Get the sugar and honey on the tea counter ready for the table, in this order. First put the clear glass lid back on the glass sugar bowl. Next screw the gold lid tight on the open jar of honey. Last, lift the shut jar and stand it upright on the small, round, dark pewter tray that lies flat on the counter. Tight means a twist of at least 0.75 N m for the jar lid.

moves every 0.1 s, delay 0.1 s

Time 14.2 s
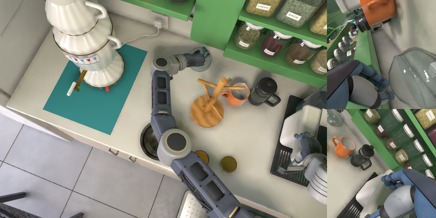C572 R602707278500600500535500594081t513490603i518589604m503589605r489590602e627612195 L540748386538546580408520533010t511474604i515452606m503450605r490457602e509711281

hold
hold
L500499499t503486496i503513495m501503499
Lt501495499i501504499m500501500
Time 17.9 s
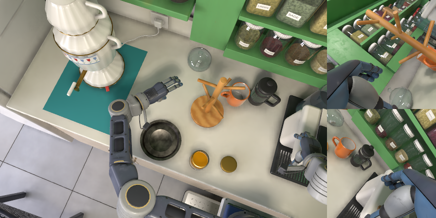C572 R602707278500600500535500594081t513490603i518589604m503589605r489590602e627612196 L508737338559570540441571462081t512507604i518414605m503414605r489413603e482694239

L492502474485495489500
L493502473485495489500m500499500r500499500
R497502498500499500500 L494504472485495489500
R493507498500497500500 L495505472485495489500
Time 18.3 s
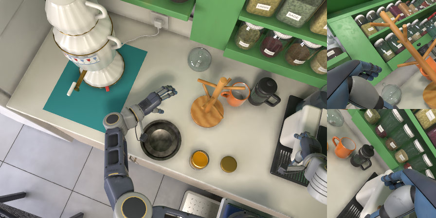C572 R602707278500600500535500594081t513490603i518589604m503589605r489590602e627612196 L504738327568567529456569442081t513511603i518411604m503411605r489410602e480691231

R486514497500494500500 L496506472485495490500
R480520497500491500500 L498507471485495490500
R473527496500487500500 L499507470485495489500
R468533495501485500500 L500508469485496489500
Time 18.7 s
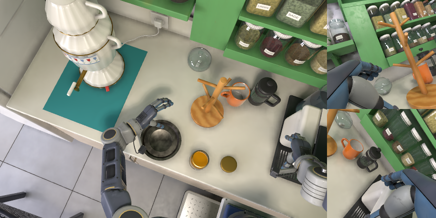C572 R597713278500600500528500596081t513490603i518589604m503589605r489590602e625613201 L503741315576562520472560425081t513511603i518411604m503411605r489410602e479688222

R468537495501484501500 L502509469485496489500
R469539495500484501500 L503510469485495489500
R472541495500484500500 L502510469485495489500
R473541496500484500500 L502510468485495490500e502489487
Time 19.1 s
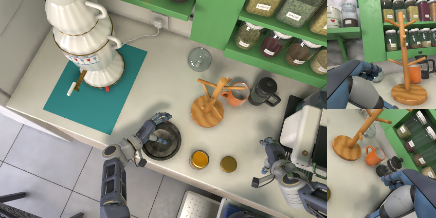C572 R583728276500600500505500600081t513490603i518589604m503589605r489590602e619617216 L504745302585552513486545412081t513511603i518411604m503411605r489410602e479685214

R474542497500484501500 L503510468485495490500e504482494
R475541497500485501500 L503509468485495489500e505480502
R479536497501487500500 L503509468485495489500e505481506
R483529497501489500500 L504510468485495490500e505483509
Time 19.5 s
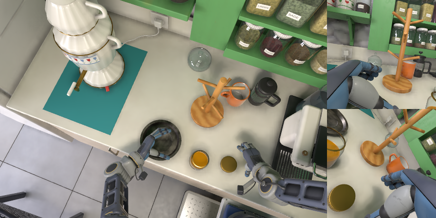C572 R572747275500600499482501598081t513490603i518589604m503589605r489590602e611627235 L505749289591540510499525403081t513511603i518411604m503411605r489410602e480679211

R489519497500492501500 L510513469485496490500e504487512
R494511498500495501500 L518517473487496490500e502494514
R498504499 L526518484492497494500e500501510
R500501499 L530516494496499498500
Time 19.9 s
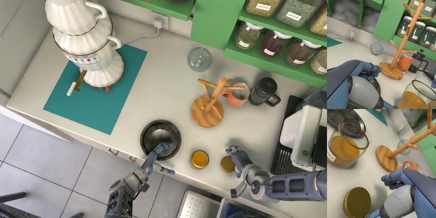C572 R566756274500600500470500595081t513490603i518589604m503589605r489590602e608635245 L509755277596528509509504400081t513511603i518411604m503411605r489410602e482673215

L524512499
L515507500
hold
L503500499
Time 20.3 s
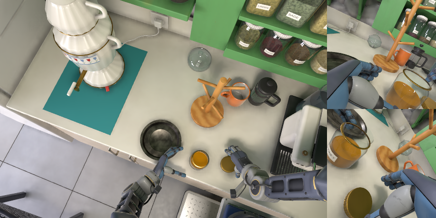C572 R566757274500600500470500595081t513490603i518589604m503589605r489590602e608635245 L519760276596526509510500400081t513511603i518411604m503411605r489410602e481676216

L501499499
hold
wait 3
L501500499
hold
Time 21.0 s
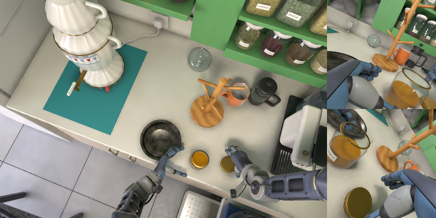C572 R566757274500600500470500595081t513490603i518589604m503589605r489590602e608635245 L520761276596526509510500400081t513511603i518411604m503411605r489410602e481676216

hold
hold
R500503499 L505500499
R500508499 L511501500
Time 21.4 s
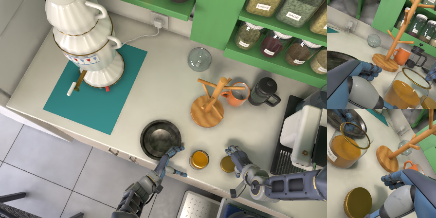C572 R566757274500600500470500595081t513490603i518589604m503589605r489590602e608635245 L520761276596526509510500400081t513511603i518411604m503411605r489410602e481676216

R499516498 L520502501
R499522498t500501500r500498500 L526502502
R499523499t500506502i500497501m500498500 L529502502
R500520499t500502501m500497500r500498500e502524522 L528501502
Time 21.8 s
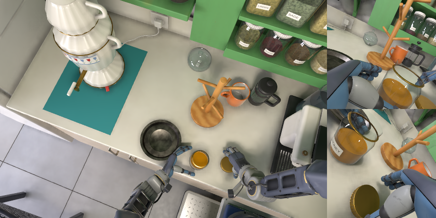C572 R566764274500600500470500595081t513490603i518589604m503589605r489589602e607641251 L529762277596526509510500400081t513511603i518411604m503411605r489410602e481677217

R500515499i500498501r500499500e504520518 L522501501
R500510499 L515500500
R500505498 L508500499
hold
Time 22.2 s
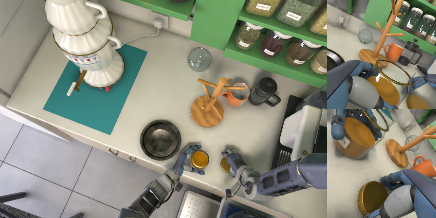C572 R566771274500600500470500595081t513492604i518586605m503587605r490587602e607649258 L537763278596526509510500400081t513511603i518411604m503411605r489410602e480679217

hold
R500499499t500506500i500497500m500495500r500495500 Lt500495501i500507501m500506500r500505500
Ri500497500 Li500509501
Rt500506500i500498500m500495500r500495500 Lt500494501i500508501r500505500
Rt500505500i500501499m500495500r500495500 Lt500493500i500506500m500506500r500505500
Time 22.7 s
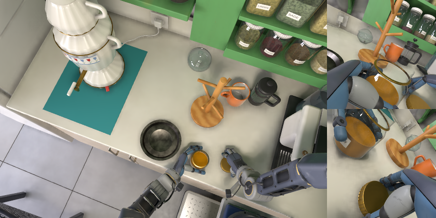C572 R566771274500600500470500595073t513497604i517582606m503583605r490584602e607650258 L537763278596526509510500400079t513507604i518417605m503415605r489414602e480680217

Rt500506500i500503498m500495500r500495500 Li500506500m500506500r500505500
Rt500506500i500503498m500495500r500495500 Lt499495500i500501500r500505500
Rt500506500i500508498m500495500r500495500 Lt499499500i500499500m500505500r500505500
Rt500501500m500495500r500495500 Lm500505500r500506500
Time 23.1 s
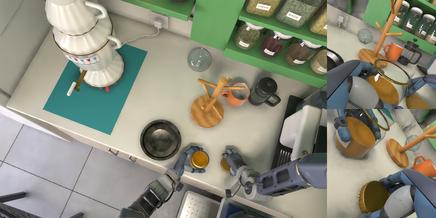C572 R566771274500600500470500595064t513502604i517580607m503578605r490578602e607650258 L537763278596526509510500400066t513501604i518422605m503421605r489419602e480680217

Rt500502500i500506498m500499500r499500500 Lm500505500r500501500
Rt500510501i500498501m500498500r500502500 Lt501482501i500509501m500503500r500502500
Rt500519499i500492502m500496500 Lt502466497i499519500m500507500r500504500
Rt501522498i500489502m500493499 Lt503454491i499525498m500511499r500507500
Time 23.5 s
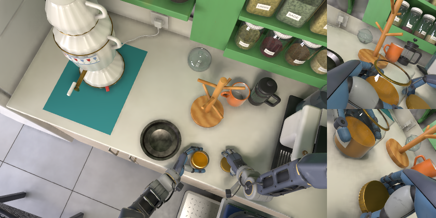C572 R566771274500600500470500595065t513504604i517586605m503577605r489576602e607650258 L537763278596526509510500400065t513500604i518422605m503424605r489421602e480680217

Rt500518498i500492502m500490499 Lt502457491m500513498
Rt500518498i500492501m501486499r500498500 Lt502459491r501508500
L500499499
hold
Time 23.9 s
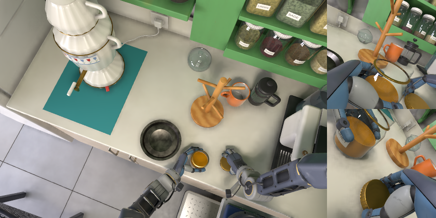C572 R566771274500600500470500595059t513509605i518581607m503579605r490577602e607650258 L537763278596526509510500400060t514496605i517424605m503424605r489422602e480680217

hold
R500494499
R500488499500499500500
R499477498500496500500
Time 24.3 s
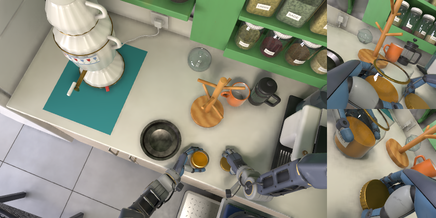C572 R566770274500600500470500595058t513508605i518580607m504578605r490575602e607649258 L537763278596526509510500400060t514496604i517424605m503424605r489422602e480680217

R497467499500492500500
R495456500501487500500e514461466
R494449500500483500500
R491450499500482500500
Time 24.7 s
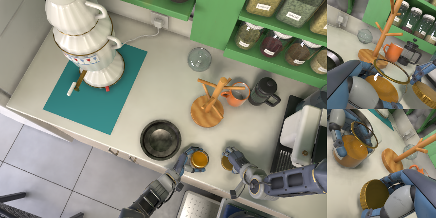C572 R564757274500600500459500591058t513508605i518580607m504578605r490575602e612637249 L537763278596526509510500400060t514496604i517424605m503424605r489422602e480680217

R488458500500481500500 Lt501459491
R483470500500481500500
R478481501500481500500
R474491502500481500500
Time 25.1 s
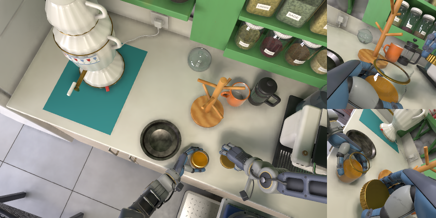C572 R559739275500600500436500577058t513508605i518580607m504578605r490575602e618625235 L537763278596526509510500400060t513496604i517424605m503424605r489422602e480680217

R472497502500481500500e498510515
R472500501500482500500e496512517
R473502501500484500500
R474506501500488501500
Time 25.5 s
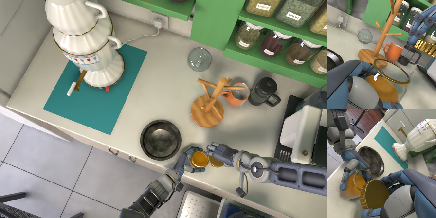C572 R548737276500600500417500556058t513508605i518580607m504578605r490575602e616628239 L537763278596526509510500400060t513496604i517425605m503424605r489422602e480680217

R477509501500492501500
R483510500500496500500
R489508499
R495504499 Lt500459491
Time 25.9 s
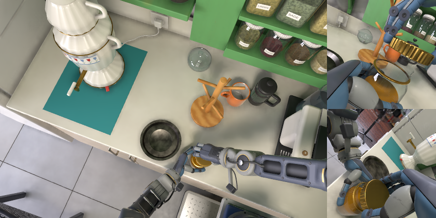C572 R538741276500600500410500544058t513508605i518580607m504578605r490575602e611633244 L537763278596526509510500400060t513496604i517425605m503424605r489422602e480680217

hold
R500499499
hold
hold
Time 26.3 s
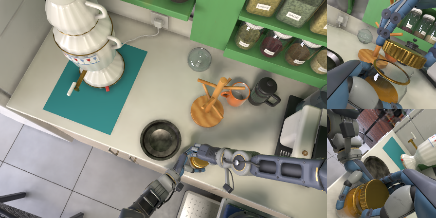C572 R537742277500600500410500544058t513508605i518580607m504578605r490575602e609634245 L537763278596526509510500400060t512497604i517425605m503424605r490422602e480680217

R500502500498500501500
R501504501496500502500
R501504502495500503500
R500503501
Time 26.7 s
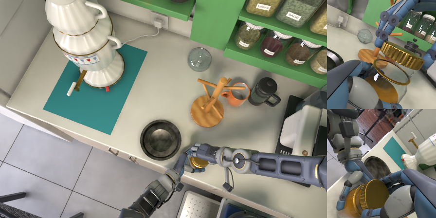C572 R537743277499600497410500544058t513508605i518580607m504578605r490575602e610636247 L537763278596526509510500400060t512497604i517425605m503424605r490422602e480680217

R499503500498500501500
R499502498
R502501496
R502500496501500500500t499519497i499494501
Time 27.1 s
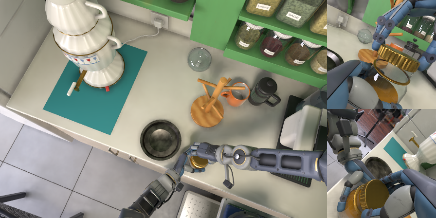C572 R536745277497600493410500544058t513508605i518580607m504578605r490575602e612638250 L537763278596526509510500400060t512497604i517425605m503424605r490422602e480680217

R499500498502500500500
R497500498502500499500 Li500522499r500508501
R499500496503500498500
R502500496504500498500
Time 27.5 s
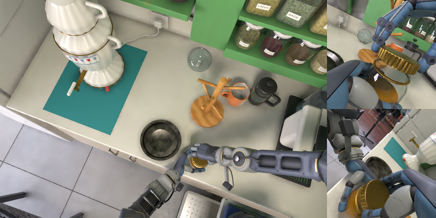C572 R536745277497600495410500544058t512508605i517580607m504578605r490575602e612638250 L537763278596526509510500400060t512497604i517425605m503424605r489422602e480680217

R502502497503500499500
R500504499502500499500
R500505500
R500503500
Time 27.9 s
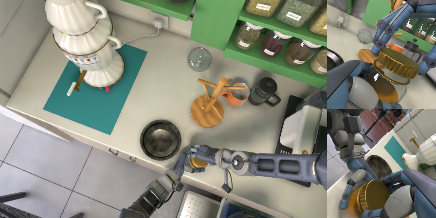C572 R536747276500600499410500544058t512508604i517580607m503578605r490575602e610638249 L537763278596526509510500400060t512496604i518425605m503424605r489422602e480680217

hold
Lt502459491r500507500
hold
Rt501521497i499493501
R501501499500505500500t503533492i499484501m501482498
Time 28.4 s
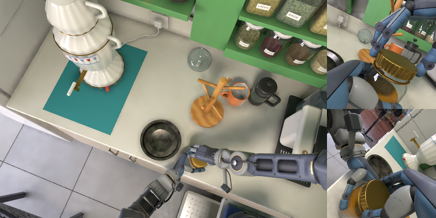C572 R536747276500600500410500544058t512508604i517580607m504578605r490575602e610639250 L537763278596526509510500400060t512496604i518424605m503424605r489421602e480680217

R500501498500513500500t504539489i499481501m501481497
R499501498500528500500t504540488i499479500m500479497r500498500
R498501498500542500500e466493477
R498501498500550499500t504540487
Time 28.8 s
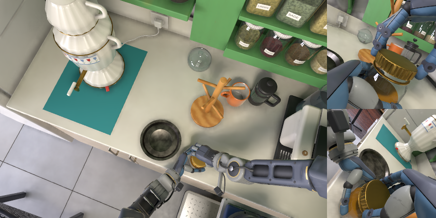C572 R536747276499600500426500568057t512509605i518578607m504578605r490574602e606638247 L537763278596526509509500400060t512496604i518424605m503424605r489421602e480680217

R499500498500553499500t504541487r500494500
R499500499500553500500
R499500499500553500500
R499500499500553499500
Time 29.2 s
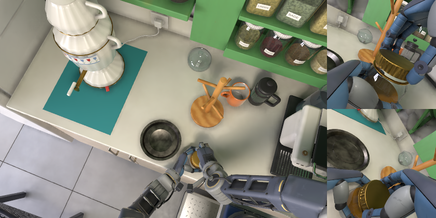C572 R535747276499600500493500600057t512509605i517578607m503578605r489573602e592638239 L537763278596526509509500400060t512496604i518424605m503424605r489421602e480680217

R500500499500553499500
R500500499500552500500e476527507
R499500500500552500500
R500500500500552499500m501479497r501497500 L500499499500500500500
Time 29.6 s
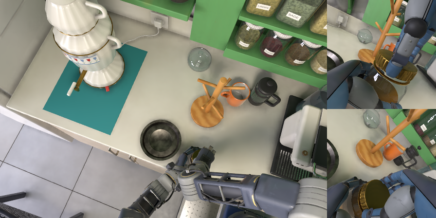C572 R534748277500600500565500576057t513509605i518578607m503578605r489572602e581647239 L537763278596526509509500400060t512496604i518424605m503424605r489421602e480680217

R500500500500552499500
R500500500500551500500e488531514 Lt503459492i500523499
R501500500500550500500
R501500500500534500500
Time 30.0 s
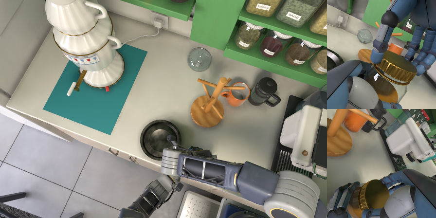C572 R534748278500600500599500511057t513509605i518578607m504578605r489572602e573659244 L537763278596526509509500400060t512496604i518424605m503424605r489421602e480680217

R501500499500514500500
hold
hold
Rt502536490i499483500m500483498
Rt500516499i499493501m500492500r500499500
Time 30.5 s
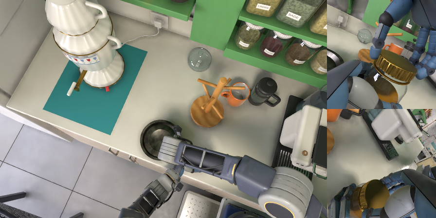C572 R534748278500600500599500489057t513509605i518578607m503578605r489572602e572664246 L537763278596526509509500400060t512496604i518424605m503424605r489421602e480680217

Rt500499500i500501500m500501500r500501500
Rt500497500i500503500m500503500r500503500
Rt500496499i500504499m500505500r500505500
Rt500483498i500506499m500512500r500511500
Ri500506498m500508500
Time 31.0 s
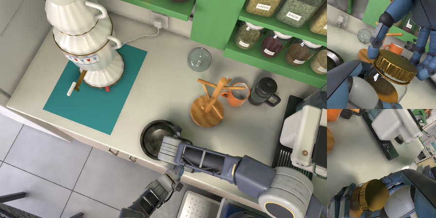C572 R534748278500600499599500489065t513504604i518582606m503582605r489576603e572664246 L537763278596526509509500400060t512496604i518424605m503424605r489421602e480680217

Rt499491500i500505499m500502500
Rt499500501i500503499m500496500
R502499499500495500500i499500500
R504500500500487500500t500503501i500496501m500497500
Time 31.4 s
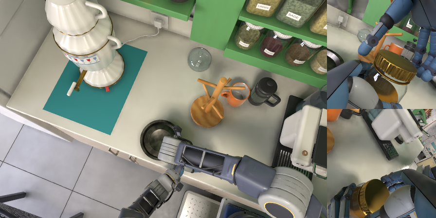C572 R534748278500600499599500490081t513492604i518588605m503586605r489584603e572664246 L537763278596526509509500400060t512496604i518424605m503424605r489421602e480680217

R503500500501472500500t500502500i500496501
R501499499501457500500
R500499498500448500500
R500499498500446500500
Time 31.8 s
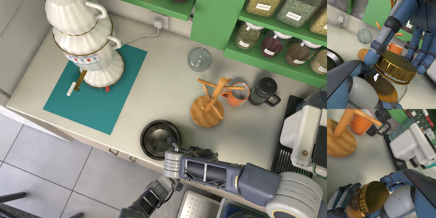C572 R535748278500600500593500537076t513495605i518584606m503584605r489584603e574658243 L537763278596526509509500400060t512496604i518424605m503424605r489421602e480680217

R500499498500446500500
R500498498500446500500
R501498498500447501500e525474495
R501499498500447501500 Lt504459491
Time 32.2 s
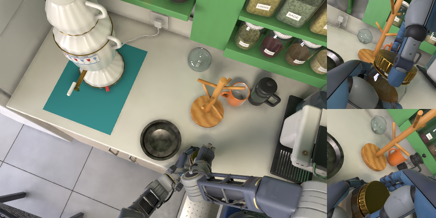C572 R535748278501600500537500593076t513495604i518584606m503584605r489584603e581645238 L537763278596526509509500400060t512496604i518424605m503424605r489421602e480680217

R500499498500447501500
R500499498500447500500
R501499498500446500500
R501499498500448501500
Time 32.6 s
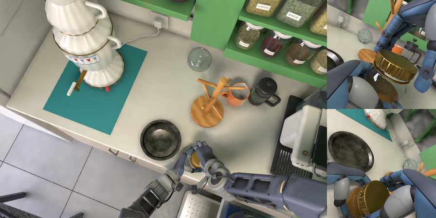C572 R535748277501600500460500592076t513495604i518584606m503584605r489584603e592637238 L537763278596526509509500400060t513496604i518424605m503424605r489421602e480680217

R501499499500465501500
R501499500500485501500
hold
Rt500504500i500497500m500497500r500498500
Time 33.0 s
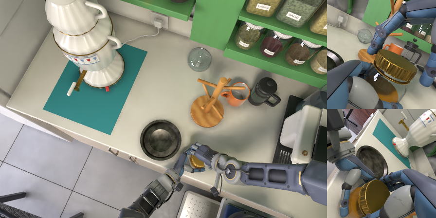C572 R535748277500600500426500567076t513495604i518584606m503584605r489584603e602637244 L537763278596526509509500400060t513496604i518424605m503424605r489421602e480680217

Rt500506500i500496500m500495500r500496500
Ri500496500
Rt500505500i500497500m500495500r500496500
Rt500506500i500496500m500495500r500496500
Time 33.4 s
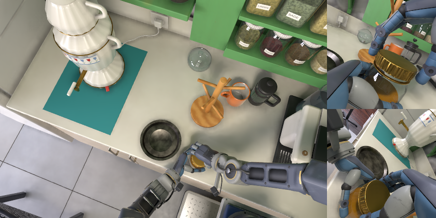C572 R535748277500600500426500567065t513501604i518579606m503579605r489580602e602637245 L537763278596526509509500400060t513496604i518424605m503424605r489422602e480680217

Rt500506500m500495500r500496500
Rt500505500i500497500m500500499r500496500
Ri500499500m500499500r500495500
Rt501521498i500490500m500494499
Rt502536493i499481499m500488499
Rt503542489i499476498m500486498
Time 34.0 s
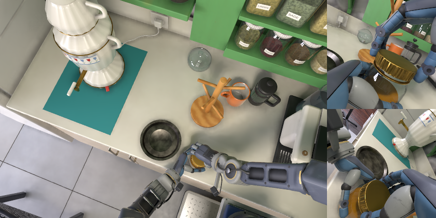C572 R535748277500600500426500567060t513505604i518577606m504577605r489574602e602637245 L537763278596526509509500400060t513496604i518424605m503424605r489422602e480680217

hold
Rt503542488i500474497m500483498r500497500
Lt502460491
hold
Ri499474497r500494499
hold
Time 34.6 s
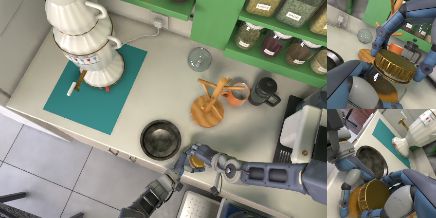C572 R535748277500600500426500567057t513507605i518576605m503576605r489571603e602637245 L537763278596526509509500400060t513496604i518424605m503424605r489422602e480680217

R500499499500503500500
R500499499500509500500
R500500499500520500500
R500500499501536500500
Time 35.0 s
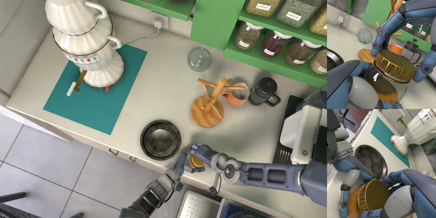C572 R535748277500600500430500572057t513506605i518576605m503576605r489570602e601637244 L537763278596526509509500400060t513496604i518424605m503424605r489422602e480680217

R499499500501548500500
R500499500500554500500
R501499500500555500500
R501499499501555499500
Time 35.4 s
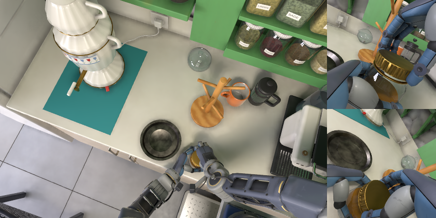C572 R535748277499600500486500599057t512506605i518575605m503575605r489570602e589638237 L537763278596526509509500400060t513496604i518424605m503424605r489421602e480680217

R501499499500555499500
R501499499500554499500
R501499499500554499500
R501499499501554499500e482531511
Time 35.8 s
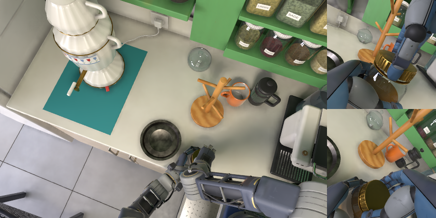C572 R535748278500600499561501579057t512506605i518575605m503576605r489570602e578647238 L537763278596526509509500400060t513496604i518424605m503424605r489421602e480680217

R502499499501554500500t509543487r501495500 L500499499
R502499499500555500500t515542488
R501499498499547500500t521541488i495477497
R500499498499527500500t526541489i494477497m499483497
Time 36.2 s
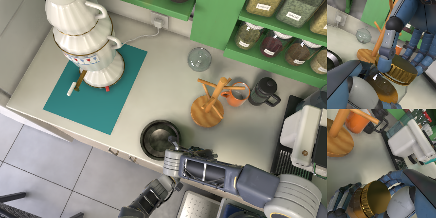C572 R535749278500600500599500513053t497509602i522573606m505576605r489571602e572660243 L537763278596526507507500400060t512496604i519424605m503423605r489421602e480679218

R500499499501487500500t529541488i493477497 L501499499500499500500
Rt528540487i494474496r500503500
Ri495473496m500488498 L502499497501499500500t501461492i499525498m501514498
R503500503500501500500
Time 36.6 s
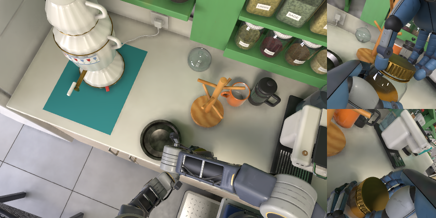C572 R535748277500600500599500510053t507509604i519576606m503573605r490566602e571660242 L537763278596526506506499400059t514495604i517423605m503423605r489421602e481679219

Rt519541486r500499500
R500499499501500500500t520541486r500495500
hold
R501499500m500489498r500502500 Lt499461492
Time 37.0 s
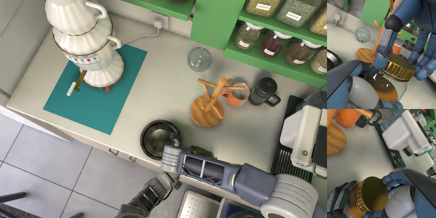C572 R534748277500600500599500511053t509509604i519576605m503573605r490568602e572659242 L537763278597526505505499400059t514495604i517423605m503423605r489421602e481679220

L502499497
R501499499500500500500
Ri497472496r500501500
Rr500496500
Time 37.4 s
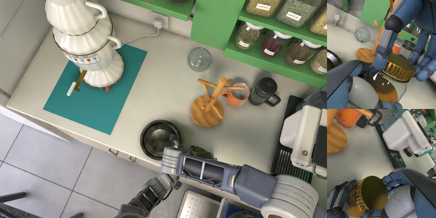C572 R534748276500600500599500512053t511509604i518577605m502572605r490569602e571659241 L537763278597525505505499400060t513495604i517424605m503423605r489421602e481679220

hold
Rr500498500
Rt511524496i498484500m500494500r500501500
Rt501502500i500498500m500499500r500502500
